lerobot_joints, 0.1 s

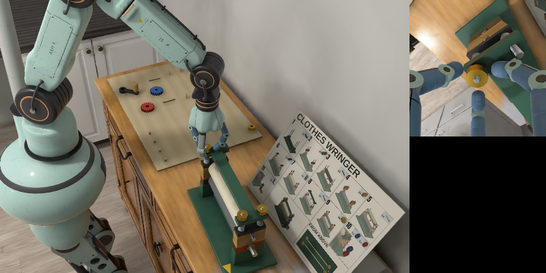R joints 38 17 110 3 49 33, 356 -272 214, -1 0 -100, 30 -95 0, 38, tips 0 -28 146, 24 13 146, -23 14 146. Torso joints 322. Base. Camera -50 -1070 1061, 33 67 -67, 90 -44 1
{"j1.pos": 37.6, "j2.pos": 17.4, "j3.pos": 110.5, "j4.pos": 2.7, "j5.pos": 49.2, "j6.pos": 33.2, "grip.pos": 27, "thumb_x.pos": 0.0, "thumb_y.pos": -27.6, "thumb_z.pos": 146.1, "index_x.pos": 23.5, "index_y.pos": 13.2, "index_z.pos": 146.3, "middle_x.pos": -22.5, "middle_y.pos": 13.9, "middle_z.pos": 146.3, "t1.pos": 321.5, "forward.pos": 0.0, "left.pos": 0.0, "turn_left.pos": 0.0}

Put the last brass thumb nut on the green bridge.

{"j1.pos": 37.6, "j2.pos": 16.4, "j3.pos": 109.5, "j4.pos": 2.6, "j5.pos": 51.1, "j6.pos": 33.3, "grip.pos": 27, "thumb_x.pos": 0.0, "thumb_y.pos": -27.5, "thumb_z.pos": 146.1, "index_x.pos": 24.1, "index_y.pos": 12.9, "index_z.pos": 146.2, "middle_x.pos": -22.3, "middle_y.pos": 14.2, "middle_z.pos": 146.4, "t1.pos": 321.6, "forward.pos": 0.0, "left.pos": 0.0, "turn_left.pos": 0.0}
